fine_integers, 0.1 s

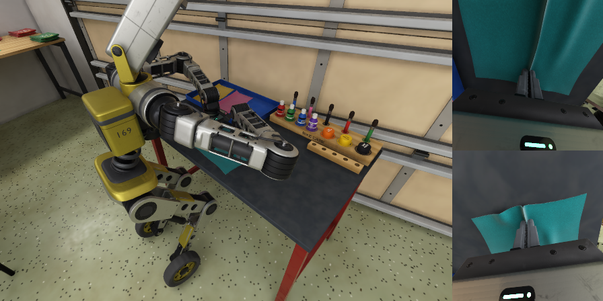R 296 -221 13, 0 0 -100, -100 -1 0, 2. L 296 -42 13, 0 0 -100, -100 -1 0, 3. Base. Camera -175 -723 648, 47 59 -66, 77 -64 -3
29595,-22139,1333,-22276,22112,2,237,29644,-4249,1337,-22303,22066,-10,265,0,0,0

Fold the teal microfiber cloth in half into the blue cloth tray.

29591,-22235,934,-22279,22140,17,424,29552,-4241,942,-22303,22066,-10,432,-3,5,1
